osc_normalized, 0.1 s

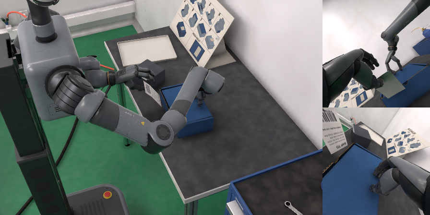R 589 -23 94, -4 4 -100, 21 98 3, 29, tips 17 24 124, 26 70 124, 6 70 125, -15 70 121. L 394 63 176, 77 -17 -61, -60 13 -79, 41, tips 17 -19 123, 26 -76 124, 6 -76 124, -13 -40 66. Base. Camera 51 -1138 1271, 22 67 -70, 94 -33 -2

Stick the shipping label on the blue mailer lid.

[0.001, -0.001, 0.042, 0.000, 0.000, 0.000, 0.40, 0.000, 0.011, -0.002, 0.000, 0.000, 0.000, 0.000, 0.000, 0.000, -0.003, -0.013, 0.000, 0.005, 0.005, 0.033, 0.000, 0.000, 0.000, 0.15, 0.000, 0.000, 0.000, 0.000, 0.000, 0.000, 0.000, 0.000, 0.000, 0.000, 0.000, 0.000, 0.000, 0.000, 0.000]
